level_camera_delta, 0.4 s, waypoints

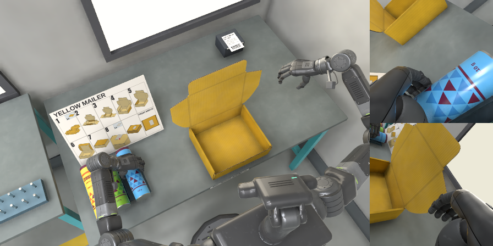R 386 1040 725, -17 98 5, -93 -17 32, 60, tips 15 9 124, 21 84 125, 4 84 126, -12 85 122, -28 87 109. L -280 1285 437, -6 100 -3, -89 -7 -44, 60, tips 16 -9 125, 21 -85 125, 4 -85 125, -13 -85 121, -27 -82 109. Base. Camera 2112, -3 88 47, 100 4 0

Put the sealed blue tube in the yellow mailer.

R500500500500500500499t500500500i500500500m500499500r500500500 L517407502500491501485t501470495i500518498m500509499r501504500l500501500 B500500500
